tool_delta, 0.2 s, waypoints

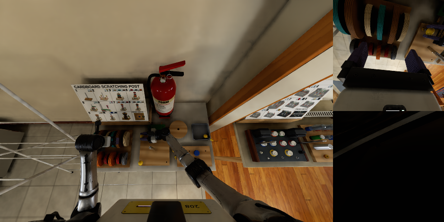R -177 830 119, -99 15 -8, 5 -18 -98, 27. L -347 684 72, -1 99 14, 100 1 1, 94. Base. Head 0 69. Camera 873, 0 93 36, 100 0 0

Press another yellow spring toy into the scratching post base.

R500501499500500500513 L499501500 B500500500
